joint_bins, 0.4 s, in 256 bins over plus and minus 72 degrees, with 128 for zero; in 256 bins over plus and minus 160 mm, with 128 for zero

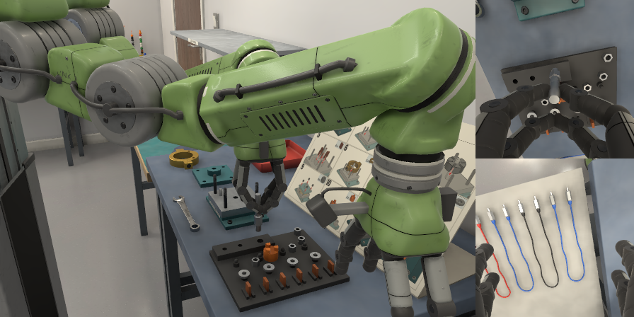R joints 35 6 60 42 128 137 3, 482 -477 170, 0 0 -100, 0 100 0, 126, tips 18 -74 147, 18 74 147, -18 74 147, -18 -74 147. L joints -42 7 29 74 133 136 -8, 417 -126 110, 0 -8 -100, 100 -1 0, 5, tips 18 10 146, 18 -11 146, -18 -5 145, -18 5 145. Torso joints 844. Base. Camera 283 -794 481, 13 92 -38, 99 -14 -1

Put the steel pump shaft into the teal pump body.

128 128 128 129 129 128 128 255 128 128 128 128 128 128 128 128 128 128 128 128 143 104 140 148 118 143 130 0 128 128 128 128 128 128 128 128 128 128 128 128 128 128 128 128
